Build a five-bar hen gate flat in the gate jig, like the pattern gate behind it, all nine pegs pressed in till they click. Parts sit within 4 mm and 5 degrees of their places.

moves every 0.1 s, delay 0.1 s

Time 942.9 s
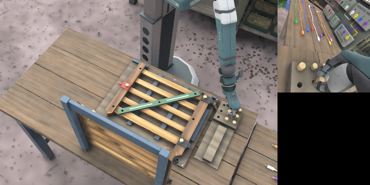C558 R612831429500600500528500404010t515535624i524559625m506561625e585709508

R450480506501509500500
R446485507500509500500t500508498
R444489508500510500500t500509497i499496499m500495498
R443490509500510500500t501511497i499495499
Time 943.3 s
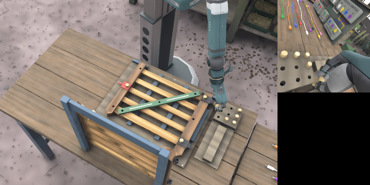C558 R593822432501600500517500401010t515535624i524558625m506561625e575698511

R443491510500510500500m500494498
R443493510500510501500t501510497
R443496510501510501500t500508498i499496499m500495499
R442498509501511500500t500505498i499498499m500497499
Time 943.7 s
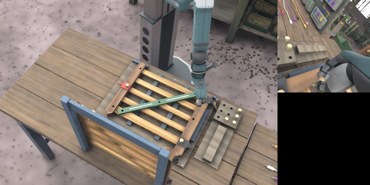C558 R569818436501600500501500400009t516536624i524558625m506562625e563692514

R441501509500511500500t500503499i499499500m500498499
R442503510500511500500t500501499i499500500m500499499
R444505510500511500500
R447506510500510500500
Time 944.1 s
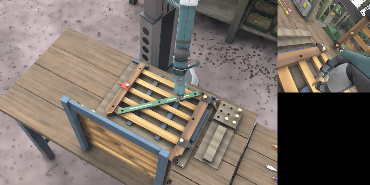C558 R545818440501600500485500401011t515535624i524559625m506562625e552691515

R457505509500508500500t500504499i500498499m500497499
R469504506500506500500t500507499i500497499m500496499
R484502503t500508498
R494500501
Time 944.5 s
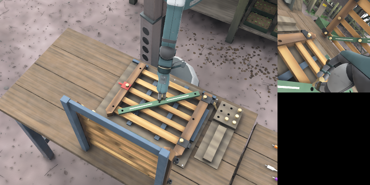C558 R527821444501600500472500404010t515535624i524559625m506562625e543692516

Rt500506498
R499500501t500504499m500497499
R499501501t500502500i499499500m500498499
R500507500500500500500t500501500
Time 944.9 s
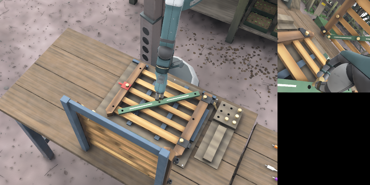C558 R525821444501600500471500404010t515535624i524559625m506562625e542692516

R500512500
R499511500
R499508501i500500499
R500505501t500501500m500499500
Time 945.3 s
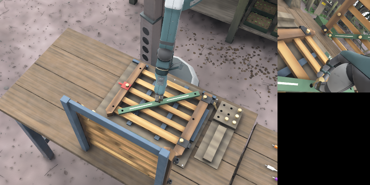C558 R525824444501600500471500404011t515534624i523559625m506562625e542695515

R500505500
R500507499t500502499
R500509500t500503499m500498499
R500506500t500504499i500499501
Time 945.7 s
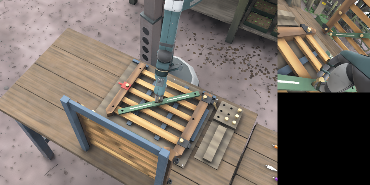C558 R525827444501600500471500404012t515534625i524559625m506562625e541697514

Rt500505498i500498500m500497498
Rt500508497i500496499m500496498
Rt500506498m500496499
Rt500504499i500498499m500497499
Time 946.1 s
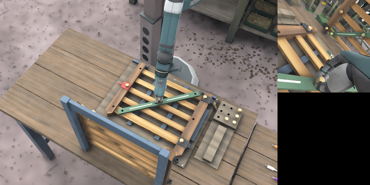C558 R525829444501600500471500404010t515535624i524559625m506561625e541698513

Rt500501500i499500500m500499500
Rt500499500i500502500m500501500
Rt500497500i500504501m500504500
Rt500495500i500506500m500506500
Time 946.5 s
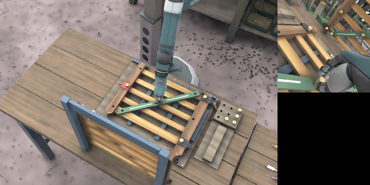C558 R525829444501600500471500404012t515534624i524560625m506562625e541698513

Rt500493500i500508500m500507500
Rm500503500
Ri500503500
R500498500
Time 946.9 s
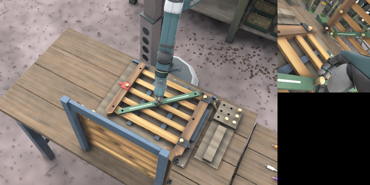C558 R525829444501600500471500404025t515528624i524567625m506569625e541698513

R500492500
R499486498
R495488490
R492495482500499501500
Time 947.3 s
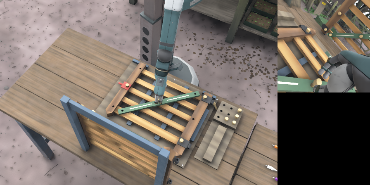C558 R525826444501600500471500404026t515527624i524568625m506568625e541696514

R494504486
R498509495500500500500
R501511500
R501514501t500499501
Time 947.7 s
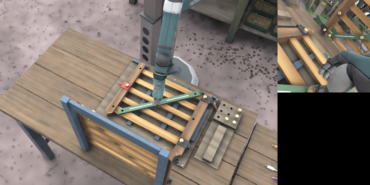C558 R523826439500600500472500404026t515527624i524568625m506568625e541699513

R501511500
R500507500t500499501
hold
R500505501
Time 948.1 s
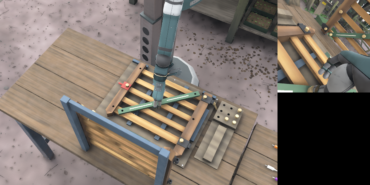C558 R523828439500600500472500404027t515525625i524568625m506568625e540701512

hold
R500510501t499500500
R500514501
R500516501
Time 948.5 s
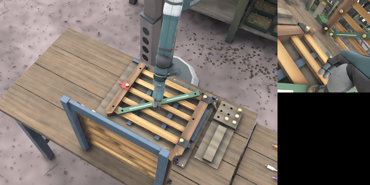C558 R523830439500600500472500404027t515525624i524568625m506568625e540702511

R500516501
R500517501
R500517501
hold
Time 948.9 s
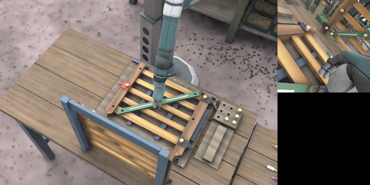C558 R523830439500600500472501404028t514525624i524568625m506568625e540703511

Rt501502501
R500515502
R501504502
R506494502499499501500
R525492498498495501500t502499501
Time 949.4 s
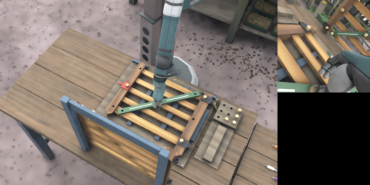C558 R523830439501600502472502404026t514527624i524568625m506568625e540702511

R546493497498491501500t501499500
R557498497499489500500
R559501496500489500500
R559501496500489500500
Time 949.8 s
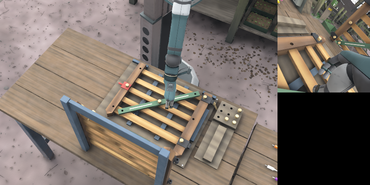C558 R540828438500600500483500401027t515526625i524568625m506568625e549699511

R561501497500489500500
R562501497500489500500
R562502496500489500500
R562501496500489500500
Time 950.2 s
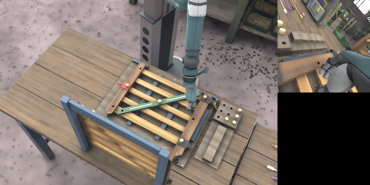C558 R565828436500600500500500400027t515526625i524568625m506568625e562700509

R561501496500489500500
R561501496500489500500
R561502496500490499500
R562501496499490499500
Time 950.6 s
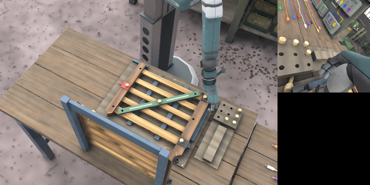C558 R591829434499600500517501402027t515526625i524568625m506568625e575702509

R561502498500490500500
R559503499500490500500
R554507500499491500500
R537514501499494499500
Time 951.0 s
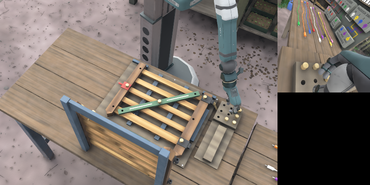C558 R616830433500600500532501405027t515526625i524568625m506568625e587708510

R519520501
R506515500
R502505500500500500500
hold
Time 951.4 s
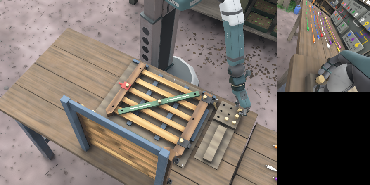C558 R627836433500600500537500407027t515526625i524568625m506568625e592715509

hold
R500500499
R500500498
hold
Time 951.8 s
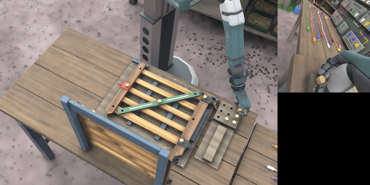C558 R627836433500600500537500407027t515526625i524568625m506568625e592715509

hold
Rt500506499i500496500m500496500
hold
Rt500506500i500496500m500496500
Ri500496500m500496500
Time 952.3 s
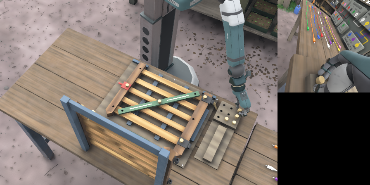C558 R627836432500600500537500407020t516530624i524565625m506565625e592715509

Rt499500500i500499500m500499500
Rt500503499i500498500m500498500
Rt500501500i500498500m500498500
Rt500504499m500499500
